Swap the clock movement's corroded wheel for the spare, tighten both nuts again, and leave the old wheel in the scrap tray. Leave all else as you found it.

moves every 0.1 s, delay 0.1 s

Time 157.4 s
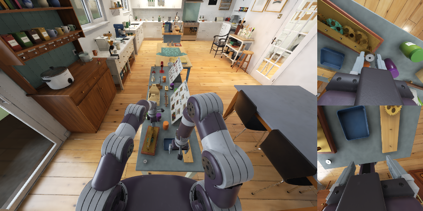C545 R533687325500600500600500500094e537561309 L488693388500600500487500599034e474596332

L499499499500557500500
L500499499500557500500
L500499499500556500500
L500499498500557500500
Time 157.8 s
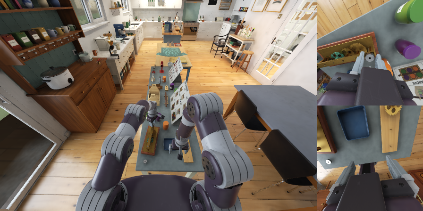C545 R533687325500600500600500500094e537561309 L488693387500600500565500576034e474596332

L499499499500557500500
L499499499500557500500
L500499499500557500500
L500499499500557501500
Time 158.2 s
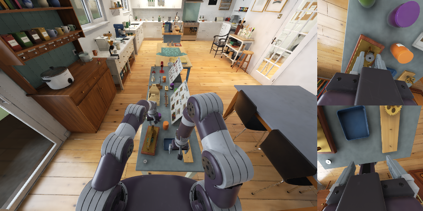C545 R533687325500600500600500500094e537561309 L488693387500600500600500503034e473596332

L500499499500556501500
L500499499500557500500
L500499499500557500500
L499499499500557500500
